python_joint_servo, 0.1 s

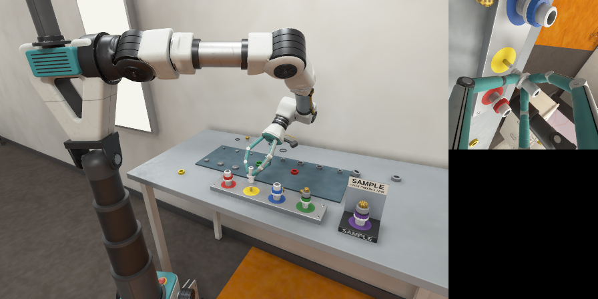R joints 44 90 -87 81 -63 95 17, 142 -486 89, -62 46 -63, -51 38 77, 16, tips 0 -14 199, 12 9 199, -12 9 199. Torso joints 506. Base. Camera -649 -550 561, 89 18 -42, 16 -98 -8
arm.servo_j([0.767, 1.579, -1.524, 1.406, -1.096, 1.662, 0.298])
arm.gripper.move(0.016)
arm.move_thumb(0.000, -0.014, 0.199)
arm.move_index(0.012, 0.009, 0.199)
arm.move_middle(-0.012, 0.009, 0.199)
torso.move(0.506)
base.move(0.000, 0.000, 0.000)

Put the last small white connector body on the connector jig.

arm.servo_j([0.754, 1.577, -1.535, 1.404, -1.096, 1.642, 0.288])
arm.gripper.move(0.001)
arm.move_thumb(0.000, -0.005, 0.196)
arm.move_index(-0.014, 0.000, 0.188)
arm.move_middle(0.014, 0.001, 0.188)
